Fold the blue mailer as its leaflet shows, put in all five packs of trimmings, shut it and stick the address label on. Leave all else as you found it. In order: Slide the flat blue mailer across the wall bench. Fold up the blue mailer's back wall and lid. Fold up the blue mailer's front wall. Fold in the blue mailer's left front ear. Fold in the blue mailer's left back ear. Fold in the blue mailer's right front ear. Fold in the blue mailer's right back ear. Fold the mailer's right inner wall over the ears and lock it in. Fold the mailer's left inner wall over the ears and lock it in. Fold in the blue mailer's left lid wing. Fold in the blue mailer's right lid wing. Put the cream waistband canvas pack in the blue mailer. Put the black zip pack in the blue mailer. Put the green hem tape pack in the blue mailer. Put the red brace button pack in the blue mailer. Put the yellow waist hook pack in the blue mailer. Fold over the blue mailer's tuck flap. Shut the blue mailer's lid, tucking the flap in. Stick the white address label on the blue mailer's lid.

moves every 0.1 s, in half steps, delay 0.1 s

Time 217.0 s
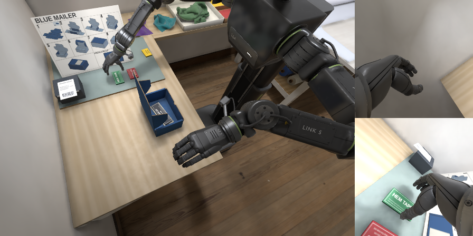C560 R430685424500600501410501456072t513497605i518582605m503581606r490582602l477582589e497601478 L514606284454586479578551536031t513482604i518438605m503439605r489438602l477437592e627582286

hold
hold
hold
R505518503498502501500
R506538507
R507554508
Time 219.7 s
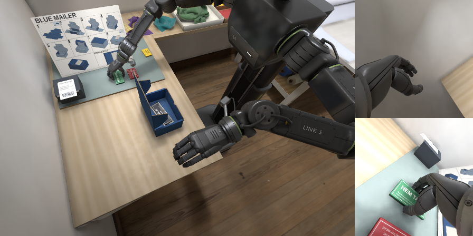C560 R431698425500600500409500458046t513509604i518567605m503568604r489567602l477565592e498610473 L515606284454586479578551536031t513482604i518438605m503439605r489438602l477437592e627582286

Ri499486498
hold
R504494501
R505480503
R503456503
R503428503e497452530
R528420496500498500500e497448540
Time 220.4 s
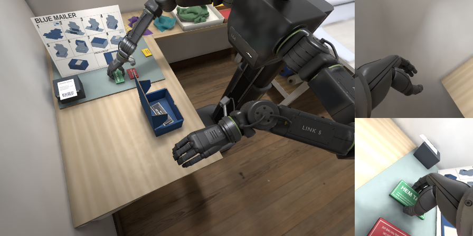C560 R431696425500600500409500458045t513509604i517566605m503567605r489566602l477563592e498608475 L514606284454586479578551536031t513482604i518438605m503439605r489438602l477437592e627582286

R570430481500496500500
R607448468500492500500
R630456459500490500500
R637458455500490500500
R638460453499490498500
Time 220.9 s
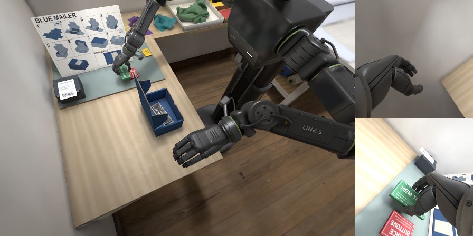C560 R445682420499600500411499455045t513509604i517566605m503567605r489566602l477563592e500600487 L515606284454586479578551536031t513482604i518438605m503439605r489438602l477437592e628582286

R639462454499490498500e508494519
R637464457499490498500e503492510
R638464459499490498500
R640462458499490498500
R639462456499490498500
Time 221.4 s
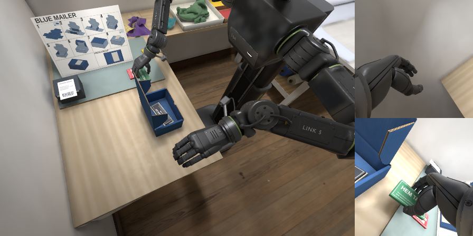C560 R473674410499600500414499449045t513509604i517566605m503567605r489566602l477563592e502599491 L514606284454586479578551536031t513482604i518438605m503439605r489438602l477437592e627582286

R637464455499490498500
R624474440499490498500e477518438
R601488418499490498500e470522407
R569506394501490498500e470528378
R535522379e477532367
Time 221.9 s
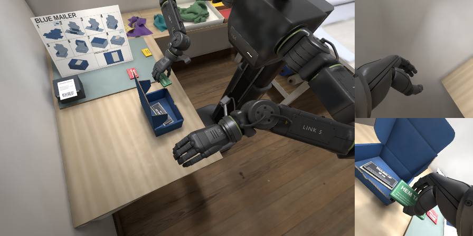C560 R500668398499600499418499443045t513509604i517566605m503567605r489566602l477563592e499602483 L515606284454586479578551536031t513482604i518438605m503439605r489438602l477437592e627582286

R511532369500494500500e487534366
R497538365498494501500e498532367
R496532389498494501500
R498518432
R500506471
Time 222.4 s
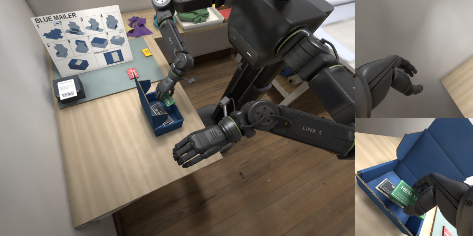C560 R503674372500600500421500439045t513509604i517566605m503567605r489566602l477563592e496609455 L514606283454586479578551536031t513482604i518438605m503439605r489438602l477437592e627582286

hold
hold
hold
hold
hold
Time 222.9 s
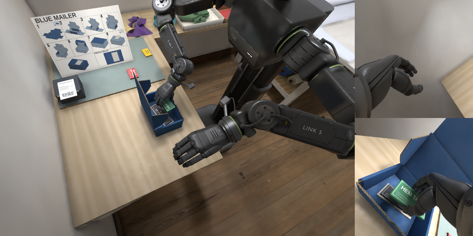C560 R503675368500600500421500438045t513509604i517566605m503567605r489566602l477563592e497610452 L515606284454586479578551536031t513482604i518438605m503439605r489438602l477437592e627582286

hold
R499498504
hold
hold
hold
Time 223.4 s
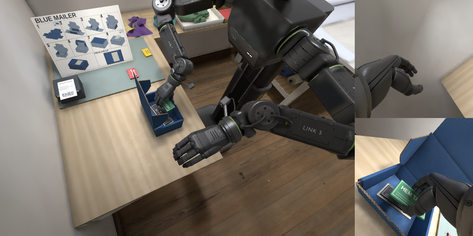C560 R502675368500600500421500438045t513509604i517566605m503567605r489566602l477563592e497610452 L515606284454586479578551536031t513482604i518438605m503439605r489438602l477437592e627582286

R489530497
R479562494t499519497i500488498
R479588492
R485594492e521546479
R493576496
